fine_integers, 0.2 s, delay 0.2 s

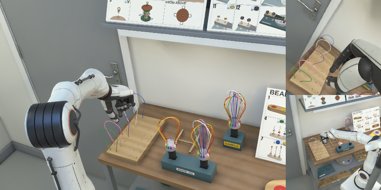R 587 34 221, 0 0 -100, 96 -28 0, 2, tips 22 50 176, 23 84 178, 9 62 105, -14 57 94, -31 55 84. Base. Camera -477 -362 1098, 79 21 -57, 15 -98 -14
58701,3395,22058,25113,18784,-3,181,2152,4977,17625,2254,8368,17797,905,6207,10547,-1382,5672,9380,-3064,5542,8431,0,0,0

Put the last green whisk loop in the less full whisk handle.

59491,7887,19551,26321,17102,41,148,2155,5029,17631,2228,8333,17804,901,6209,10560,-1413,5684,9311,-3039,5539,8418,-9,5,3
